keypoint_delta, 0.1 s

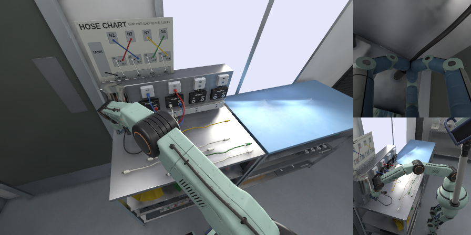R -324 632 545, -9 92 37, -97 1 -26, 1, tips 0 -13 133, 6 3 133, -4 2 133. Base. Head -15 45. Camera 695, 0 70 71, 100 0 0

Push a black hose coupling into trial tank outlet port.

R499504505496500499504500501t500507496i490495493m510494492 B500500499 E499500
